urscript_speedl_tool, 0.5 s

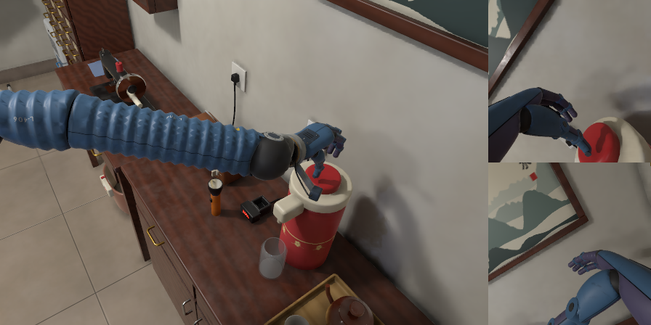R 452 350 81, -14 24 96, 99 -3 15, 116, tips 15 -27 139, 23 111 142, 6 111 142, -11 111 137. L 210 555 587, 38 85 37, -61 53 -59, 50, tips 15 -6 144, 23 -70 142, 6 -70 142, -10 -71 137. Camera 1722, 3 69 72, 100 -4 0

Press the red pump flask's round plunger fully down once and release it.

speedl(in_tool([0.001, -0.001, -0.002, 0.00, 0.00, 0.00]), a=5) # right
rq_move(0) # right
set_thumb([0.000, 0.000, 0.000]) # right
set_index([0.000, 0.000, 0.000]) # right
set_middle([0.000, 0.000, 0.000]) # right
set_ring([0.000, 0.000, 0.000]) # right
speedl(in_tool([0.003, -0.001, 0.006, 0.00, 0.00, 0.00]), a=5) # left
rq_move(188) # left
set_thumb([0.001, -0.017, 0.001]) # left
set_index([0.000, 0.016, 0.000]) # left
set_middle([0.000, 0.016, 0.000]) # left
set_ring([0.000, 0.016, 0.000]) # left
